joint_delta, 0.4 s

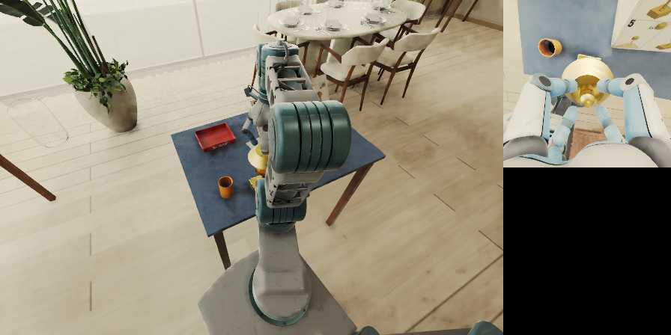R joints 32 -4 -21 121 -2 80 104, 404 -194 267, 0 1 -100, -66 -75 0, 51, tips 0 -35 157, 35 0 157, 0 35 157, -35 0 157. Torso joints 555. Base. Camera 5 121 743, 54 -35 -77, -55 -84 0

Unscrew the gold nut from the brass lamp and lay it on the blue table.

R499500500500502500505495t500506500i495500500m500494500r505500500 B500500500
